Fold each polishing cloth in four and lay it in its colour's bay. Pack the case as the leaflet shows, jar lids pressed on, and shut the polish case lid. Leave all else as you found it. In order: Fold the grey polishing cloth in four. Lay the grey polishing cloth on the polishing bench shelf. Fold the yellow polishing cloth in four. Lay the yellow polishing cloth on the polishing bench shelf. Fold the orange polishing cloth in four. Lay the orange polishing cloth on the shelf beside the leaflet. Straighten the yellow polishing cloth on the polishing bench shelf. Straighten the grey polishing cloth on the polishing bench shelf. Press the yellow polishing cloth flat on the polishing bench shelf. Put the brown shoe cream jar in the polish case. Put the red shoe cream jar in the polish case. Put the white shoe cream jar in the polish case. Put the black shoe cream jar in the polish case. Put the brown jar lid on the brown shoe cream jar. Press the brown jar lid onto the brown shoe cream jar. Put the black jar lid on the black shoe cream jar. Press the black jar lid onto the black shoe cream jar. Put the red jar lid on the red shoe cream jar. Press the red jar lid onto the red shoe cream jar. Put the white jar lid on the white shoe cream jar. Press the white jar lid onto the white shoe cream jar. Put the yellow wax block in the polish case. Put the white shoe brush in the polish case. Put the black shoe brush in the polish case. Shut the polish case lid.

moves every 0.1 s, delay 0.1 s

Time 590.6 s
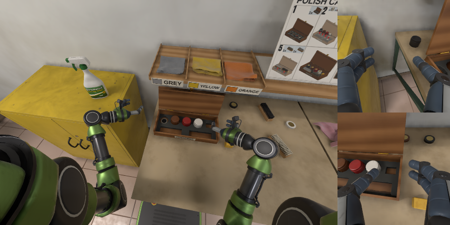C554 R567646341499558582600500501058t500462645i512537647m488537647e551657229 L451651379541538583590501456075t500547646i512455646m488454647e442656263

L519510532491509505500
L517511533492510505500
L516511534492511505500
L516511535493512505500
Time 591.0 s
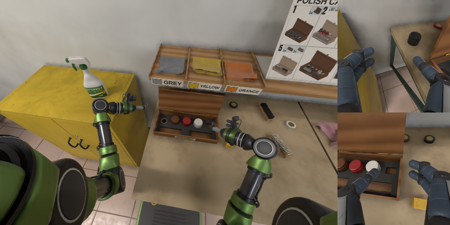C554 R567646340499558582600500501058t500462645i512537647m488537647e551657229 L457655389546547576585501448075t500547646i512455646m488454647e439654276

L516510534493512505500
L517509534493512505500
L520508532493512505500
L524508530494512505500
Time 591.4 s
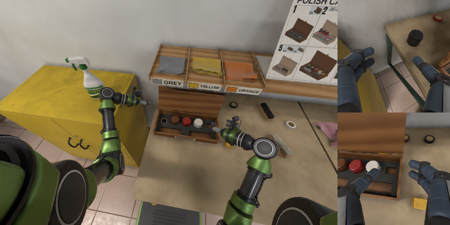C554 R567646340499558582600500501058t500462645i512537647m488537647e551657228 L462659400552555565578501437075t500547646i512455646m488454647e437648292

L528508526495512505500
L531508523495512505500
L533508519496512505500
L535507515497513504500
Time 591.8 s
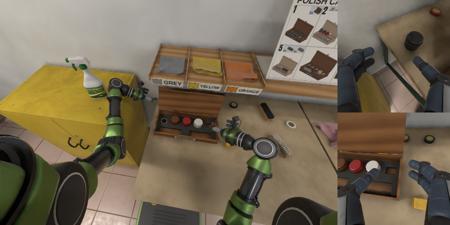C554 R567646340499558582600500501058t500462645i512537647m488537647e551657228 L472663409558562552567500426075t500547646i512455646m488454647e438640307

L536505511497513504500
L537503508498513503500
L538502504499512502500
L538502500499512501500
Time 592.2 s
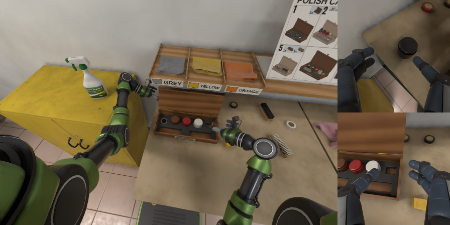C554 R567650339498558582600500502058t500462645i512537647m488537647e553660227 L483668411562566542556500417075t500547646i512455646m488454647e443635314

L532501498500510501500
L524499497500507500500
L515498497500504500500
hold
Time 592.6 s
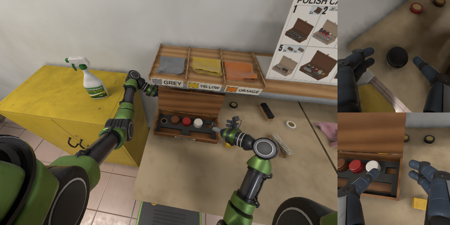C554 R567650339498558582600500502058t500462645i512537647m488537647e553660227 L493669411565567536547500412075t500547646i512455646m488454647e447630319

L503499498500501500500
hold
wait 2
L501502499
L502504499500501500500
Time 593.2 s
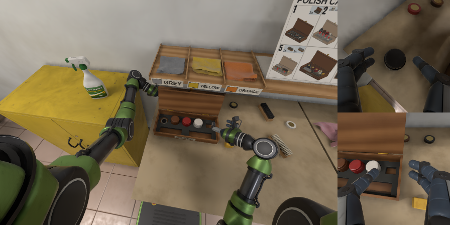C554 R567650339498558582600500502058t500462645i512537647m488537647e553660227 L494669410566567535546500411075t500547646i512455646m488454647e448630320

L503508499
L504510499
L504512499500501500500
L503513499
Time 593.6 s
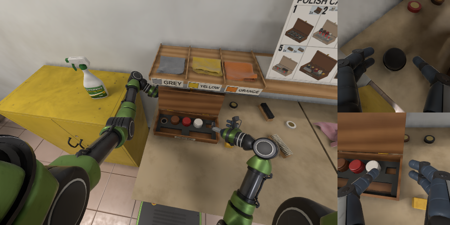C554 R567650339498558582600500502058t500462645i512537647m488537647e553660227 L495672410566567534545500411075t500547646i512455646m488454647e448629321

L502513499
L501513499
L501511499
L500509499
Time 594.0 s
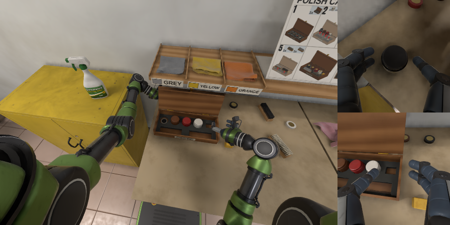C554 R567650339498558582600500502058t500462645i512537647m488537647e553660227 L496676411567567533545500411075t500547646i512455646m488454647e449628321

hold
hold
hold
hold
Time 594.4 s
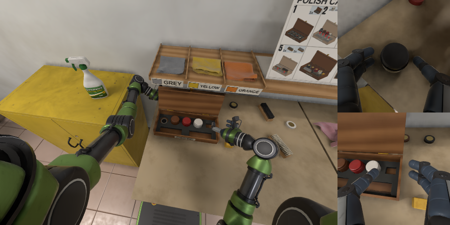C554 R567650339498558582600500502058t500462645i512537647m488537647e553660227 L496678411566567533545500411075t500547646i512455646m488454647e449628322

Lt500496500i500504500m500504500
Lt500495500i500505500m500505500
L501499499t500495500i500505500
Lt500495500i500505500m500505500
Lt500495500i500505500m500505500
Lt500495500i500505500m500505500
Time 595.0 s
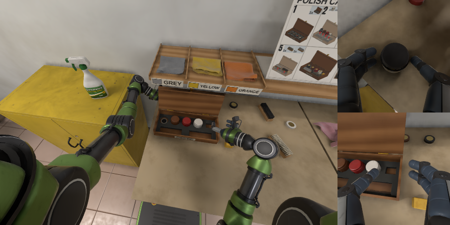C554 R567650339498558582600500502058t500462645i512537647m488537647e553660227 L496678411566567533545500411065t500542646i512460646m488459647e449628322

Lt500495500i500505500m500505500
Lt500495500i500505500m500505500
Lt500495500i500505500m500505500
Lt500495500i500505500m500505500
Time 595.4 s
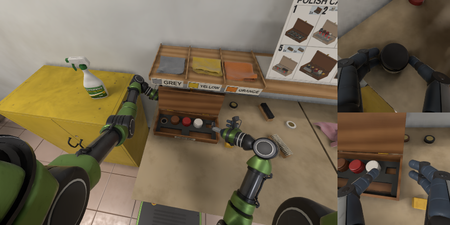C554 R567650339498558582600500502058t500462645i512537647m488537647e553660227 L496678411566567533545500411054t500536646i512465647m488465647e449628322

Lt500499500i500501500m500505500
Lt500497499i500502499m500502499
Lt500492498i500506499m500506499
Lt500486497i500510498m500509498
Lt500486497i500510498m500510498
L501498498t500486497i500511498m500511498
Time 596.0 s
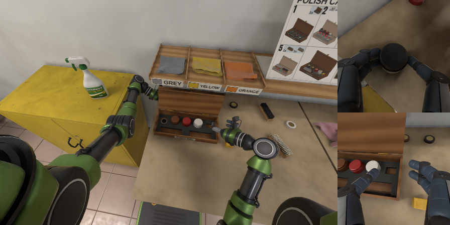C554 R567650339498558582600500502058t500462645i512537647m488537647e553660227 L496678411566567533545500411048t500533645i512468646m488468647e449628322

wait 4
L500499499
hold
L500499499
hold
